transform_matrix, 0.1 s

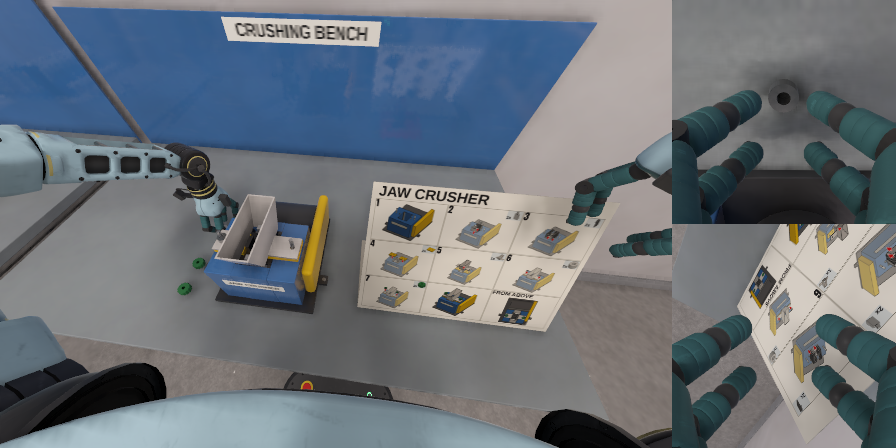R 331 -332 314, 0 -1 -100, 87 49 0, 36, tips 19 -26 131, 19 26 131, -19 26 131, -19 -26 131. L 492 359 29, 0 0 -100, 100 -4 0, 26, tips 19 21 131, 19 -21 131, -19 -21 131, -19 21 131. Camera 127 6 548, 60 5 -80, 9 -100 0
right matrix: -0.494 0.869 0.000 0.331 0.869 0.494 -0.008 -0.332 -0.007 -0.004 -1.000 0.314; gripper: 0.036; thumb: 0.019 -0.026 0.131; index: 0.019 0.026 0.131; middle: -0.019 0.026 0.131; ring: -0.019 -0.026 0.131
left matrix: 0.042 0.999 0.001 0.492 0.999 -0.042 0.001 0.359 0.001 0.001 -1.000 0.029; gripper: 0.026; thumb: 0.019 0.021 0.131; index: 0.019 -0.021 0.131; middle: -0.019 -0.021 0.131; ring: -0.019 0.021 0.131

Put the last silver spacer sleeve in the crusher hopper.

right matrix: -0.495 0.869 0.000 0.331 0.869 0.495 -0.008 -0.332 -0.007 -0.004 -1.000 0.314; gripper: 0.037; thumb: 0.019 -0.026 0.132
left matrix: 0.042 0.999 0.001 0.491 0.999 -0.042 0.001 0.358 0.001 0.001 -1.000 0.025; gripper: 0.025; middle: -0.019 -0.021 0.132
